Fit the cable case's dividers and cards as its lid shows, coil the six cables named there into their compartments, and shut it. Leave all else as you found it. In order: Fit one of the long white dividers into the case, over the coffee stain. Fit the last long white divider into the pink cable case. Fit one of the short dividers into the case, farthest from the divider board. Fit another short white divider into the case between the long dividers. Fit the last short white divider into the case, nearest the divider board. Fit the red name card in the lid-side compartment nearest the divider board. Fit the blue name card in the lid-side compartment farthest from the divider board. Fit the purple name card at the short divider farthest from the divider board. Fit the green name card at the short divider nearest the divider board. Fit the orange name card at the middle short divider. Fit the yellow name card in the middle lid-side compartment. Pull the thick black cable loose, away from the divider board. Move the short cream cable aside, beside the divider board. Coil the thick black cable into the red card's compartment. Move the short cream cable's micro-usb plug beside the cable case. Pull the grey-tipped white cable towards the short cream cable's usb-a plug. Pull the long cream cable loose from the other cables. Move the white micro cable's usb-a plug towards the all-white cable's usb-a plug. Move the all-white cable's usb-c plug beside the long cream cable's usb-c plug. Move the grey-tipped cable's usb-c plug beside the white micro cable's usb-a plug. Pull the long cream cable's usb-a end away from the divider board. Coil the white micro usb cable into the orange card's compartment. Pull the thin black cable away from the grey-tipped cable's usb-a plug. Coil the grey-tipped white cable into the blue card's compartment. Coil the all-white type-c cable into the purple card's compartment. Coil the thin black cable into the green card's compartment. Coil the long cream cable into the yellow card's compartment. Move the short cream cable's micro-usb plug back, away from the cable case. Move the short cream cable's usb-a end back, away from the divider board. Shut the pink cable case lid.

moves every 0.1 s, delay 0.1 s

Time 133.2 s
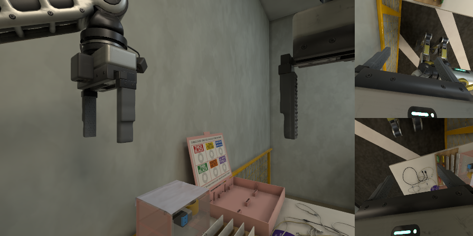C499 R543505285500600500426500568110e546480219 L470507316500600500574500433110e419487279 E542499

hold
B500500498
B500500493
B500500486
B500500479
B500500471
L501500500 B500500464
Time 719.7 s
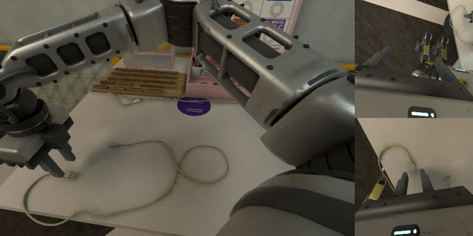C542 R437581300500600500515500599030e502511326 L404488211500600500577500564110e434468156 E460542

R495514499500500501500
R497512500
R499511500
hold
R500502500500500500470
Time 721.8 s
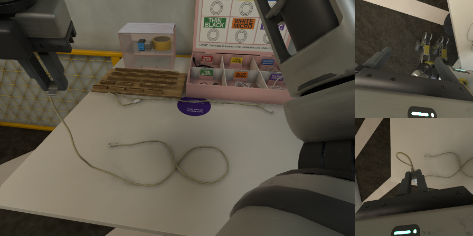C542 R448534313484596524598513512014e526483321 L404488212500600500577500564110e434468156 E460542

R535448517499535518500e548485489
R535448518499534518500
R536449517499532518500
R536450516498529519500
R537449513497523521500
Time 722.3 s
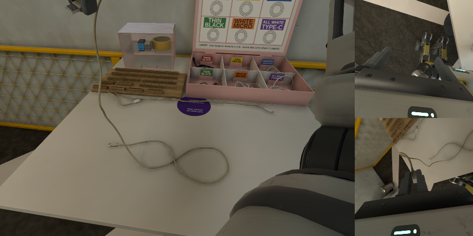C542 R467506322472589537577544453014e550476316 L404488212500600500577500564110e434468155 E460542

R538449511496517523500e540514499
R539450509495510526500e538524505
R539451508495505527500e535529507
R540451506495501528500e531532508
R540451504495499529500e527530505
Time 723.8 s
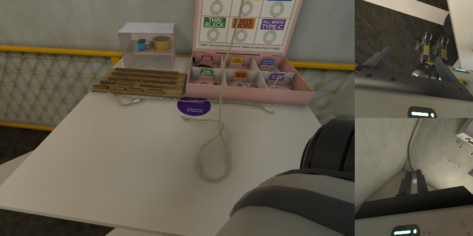C542 R534425332409491541463562431014e585501316 L404488212500600500577500564110e434468155 E460542

R552450499514526521500e493489499
R553450498514527521500e490486500
R554451497514527521500e488485500
R555451496515527521500e485483501
R554452495515527521500
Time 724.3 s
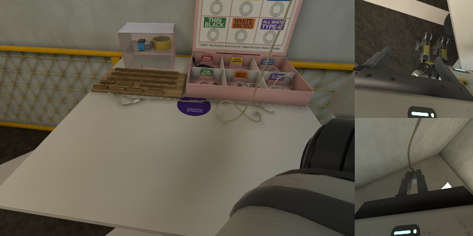C542 R562398331447448567418550473014e581495316 L404488212500600500577500564110e434468156 E460542

R550456495513525519500
R541465494511520515500
R528476495508515510500
R513488498504508506500
R503496499
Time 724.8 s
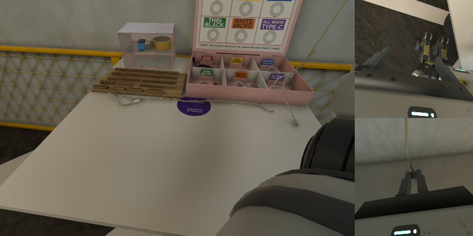C542 R586378328492425565404524517014e577487314 L404488212500600500577500564110e434468156 E460542

hold
hold
hold
hold
hold
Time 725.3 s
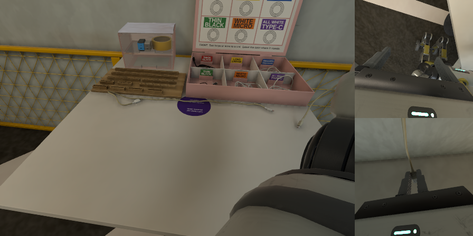C542 R587377328495424565404522519014e576487314 L404488212500600500577500564110e434468155 E460542

hold
hold
hold
hold
hold
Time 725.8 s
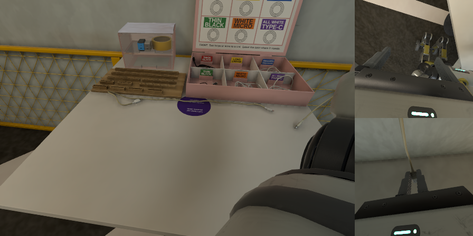C542 R586377328495424565404522519014e576487314 L404488212500600500577500564110e434468155 E460542

hold
hold
hold
hold
hold
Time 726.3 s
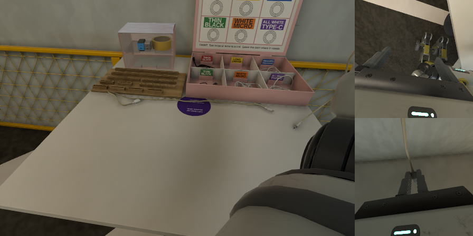C542 R586377328495424565404522519014e576487314 L404488212500600500577500564110e434468155 E460542

hold
hold
hold
hold
hold
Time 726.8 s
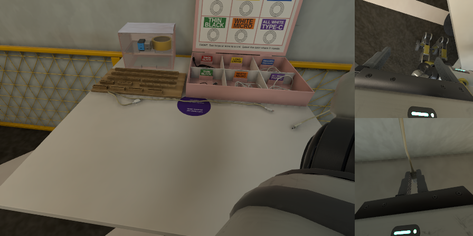C542 R586377328495424565404522519014e576487314 L404488212500600500577500564110e434468155 E460542

hold
hold
hold
hold
hold
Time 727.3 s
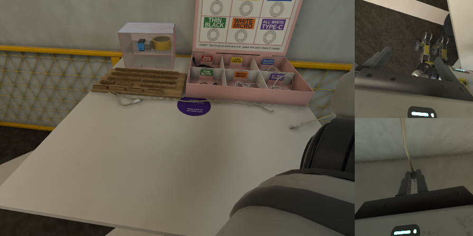C542 R586377328495424565404522519014e576487314 L404488212500600500577500564110e434468155 E460542

hold
hold
hold
hold
hold
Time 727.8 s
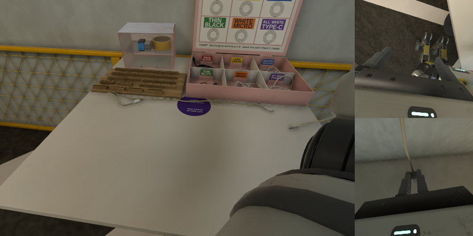C542 R586377328495424565404522519014e576487314 L404488212500600500577500564110e434468155 E460542

hold
hold
hold
R486507502497501494500
R469516505493501488500
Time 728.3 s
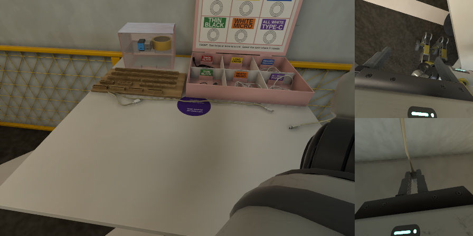C542 R586377328495424565404522519014e576487314 L404488212500600500577500564110e434468155 E460542

R452526507489501482500
R442533509487501478500
R437537509486502475500
R436539508487502475500e497501503
R437541506489501474500e497502503
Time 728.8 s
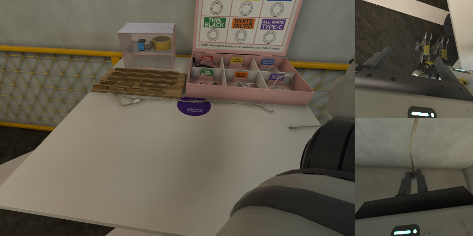C542 R562392332475442578418555514014e575490317 L404488212500600500577500564110e434468155 E460542

R441543505490500474500e496503505
R443545504492499475500e495504506
R443547503495498475500e496506507
R445549502497498474500
R447549502497498474500
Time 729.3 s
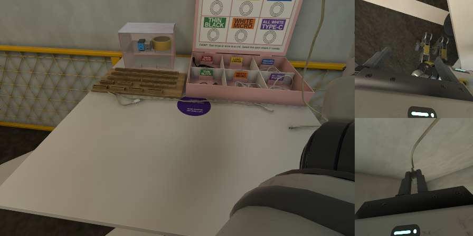C542 R530415334455472585451587504014e574492320 L404488212500600500577500564110e434468156 E460542

R447549501497497475500
R446550501497497475500
R447551500497496476500
R448550499496495477500e483498506
R448550498494495478500e480496506
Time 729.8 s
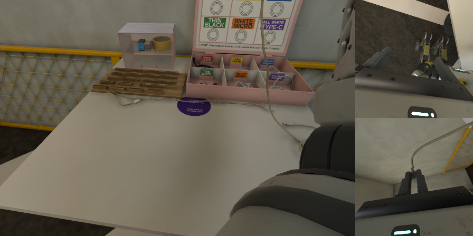C542 R501442335445499583496600498014e567494324 L404488212500600500577500564110e434468155 E460542

R448550497493494479500
R448551496492493480500
R449552495491492480500
R449551495490492481500
R449551495490492481500
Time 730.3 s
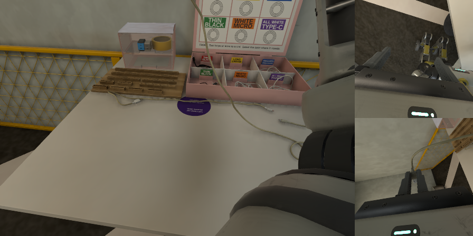C542 R474469333441532574535593487014e553493328 L404488212500600500577500564110e434468155 E460542

R450551494490492482500e462501503
R451551494490492482500
R452551495490493484500
R452551496490494486500
R453552496489495488500
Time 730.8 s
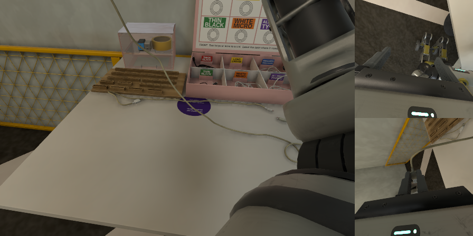C542 R447496330448564557565573478014e532494330 L404488212500600500577500564110e434468156 E460542

R454553497489497491500
R456554498488499493500
R456554499488499495500
R456553499488500496500
R457554500488500496500
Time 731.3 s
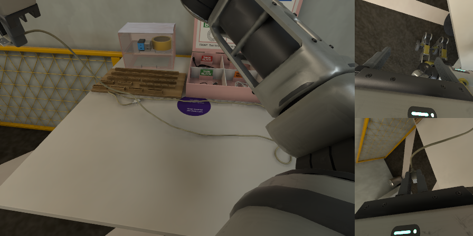C542 R423525329458582539578554468014e511504328 L404488212500600500577500564110e434468156 E460542

R462557500487501495500
R468560501488501494500
R478564501489502492500
R489567502489502491500
R498567503490502490500
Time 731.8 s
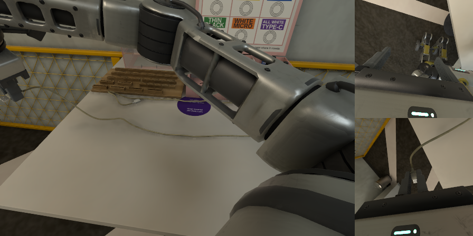C542 R405557329469593520582536456014e492519321 L404488212500600500577500564110e434468156 E460542

R504562503492502490500
R505548502494502492500
R504532501496501495500
R502516501
R501505500500500499500
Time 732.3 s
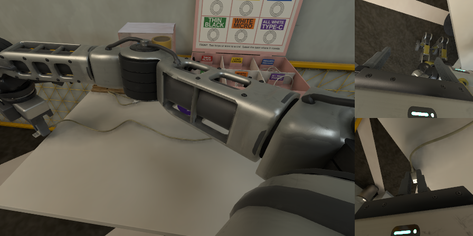C542 R406585330485599507585517450014e486532315 L404488212500600500577500564110e434468156 E460542

hold
R500499500
R499499500500498500500
R498496494501487499500
R497493487502474497500
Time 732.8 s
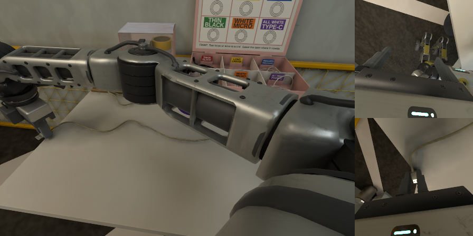C542 R406586330486599507586516451014e485533315 L404488212500600500577500564110e434468156 E460542

R502496482503459494500
R509502482502448492500
R516504482501443490500
R521504482500443491500
R526502483500442494500
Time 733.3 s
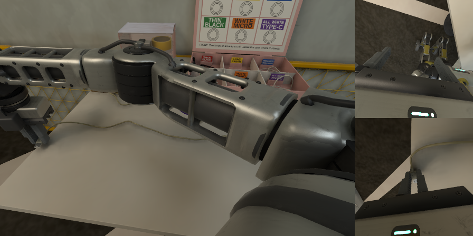C542 R409586321494600502597505524014e484532314 L404488212500600500577500564110e434468155 E460542

R530501485500442497500
R533500488500442499500
R536501491500441499500
R538501496500441499500
R538500501500442500500
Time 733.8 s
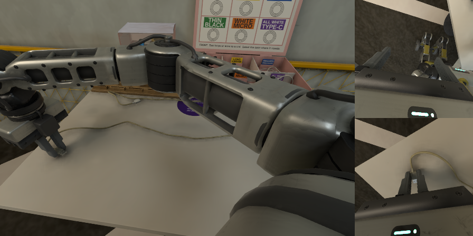C542 R425586314499600500525500597014e497533325 L404488212500600500577500564110e434468156 E460542

R537500506500442500500
R536500509500441499500
R534500513500441499500
R531500518500442500500
R526500522500442500500
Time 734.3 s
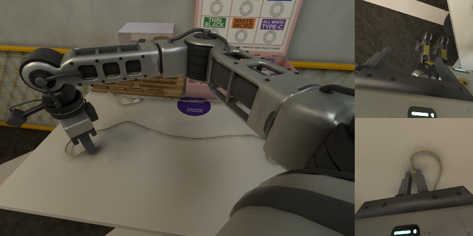C542 R444586317500600500427500568014e515533334 L404488212500600500577500564110e434468156 E460542

R522501523500441500500
R517501524501441500500
R513501524501441500500
R509502522501441499500
R505503520500441499500
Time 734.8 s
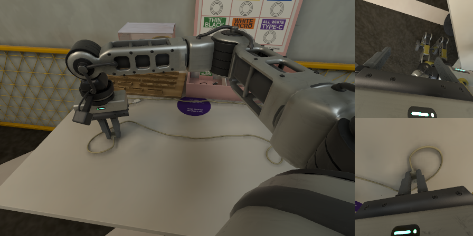C542 R455587329499600500405499469014e527532338 L404488212500600500577500564110e434468155 E460542

R501503516500441500500
R499503512500444500500
R499503508501454500500
R499502505501466500500
R499502503500482500500
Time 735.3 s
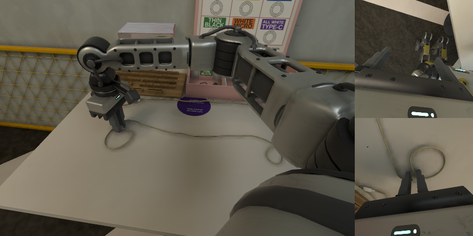C542 R456588337500600500474500403014e528533338 L404488212500600500577500564110e434468156 E460542

R499502501500494500500
R499502499500499500500
hold
R500502499499500500510
R500502499499500500509
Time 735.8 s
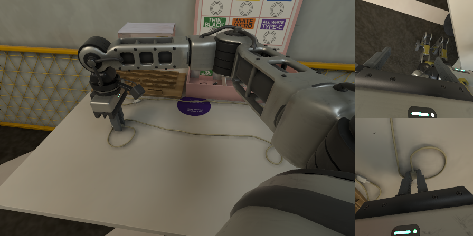C542 R456588338500600500490500400014e528533338 L404488212500600500577500564110e434468156 E460542

hold
hold
R500500499
R500494499e500494500
R500487500500504500500e499489501
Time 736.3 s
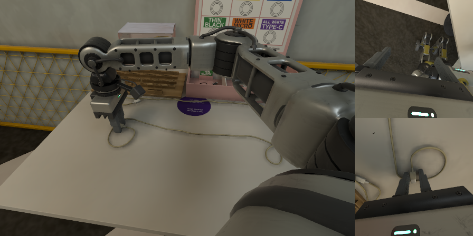C542 R456588338500600500490500400023e529533338 L404488212500600500577500564110e434468156 E460542

R500484500500523500500e499489501
R500486500500545500540e499494501
R499489500500556500540
R499497501499558500540
R498500501499558500517
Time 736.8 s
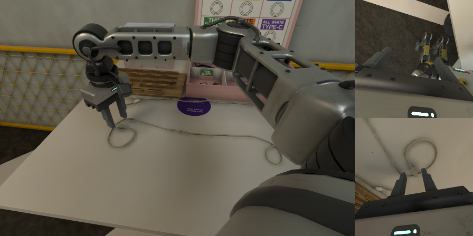C542 R456582338499600500441500419053e528529338 L404488212500600500577500564110e434468156 E460542

R498500501500558500500
R498500500500558500500
R499500500500558500500
R499500501499558500500
R498499501499558500500
